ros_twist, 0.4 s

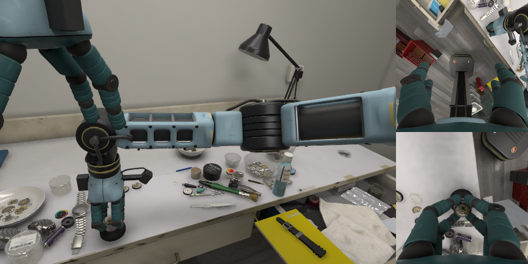R 587 -176 37, -1 0 -100, -54 84 0, 3, tips 19 -8 130, 19 11 131, -19 13 130, -19 -10 131. L 475 -5 347, 0 0 -100, 0 -100 0, 112, tips 19 66 131, 19 -66 131, -19 -66 131, -19 66 131. Camera 293 120 451, 30 -85 -43, -93 -37 7

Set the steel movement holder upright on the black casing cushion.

right_twist: {linear: {x: 0.000, y: 0.001, z: 0.000}, angular: {x: 0.00, y: 0.00, z: 0.00}}
right_gripper: {position: 0.000}
right_thumb: {thumb_x: 0.000, thumb_y: 0.000, thumb_z: 0.000}
right_index: {index_x: 0.000, index_y: 0.000, index_z: 0.000}
right_middle: {middle_x: 0.000, middle_y: 0.000, middle_z: 0.000}
right_ring: {ring_x: 0.000, ring_y: 0.000, ring_z: 0.000}
left_twist: {linear: {x: 0.000, y: 0.000, z: 0.000}, angular: {x: 0.00, y: 0.00, z: 0.00}}
left_gripper: {position: 0.112}
left_thumb: {thumb_x: 0.000, thumb_y: 0.000, thumb_z: 0.000}
left_index: {index_x: 0.000, index_y: 0.000, index_z: 0.000}
left_middle: {middle_x: 0.000, middle_y: 0.000, middle_z: 0.000}
left_ring: {ring_x: 0.000, ring_y: 0.000, ring_z: 0.000}
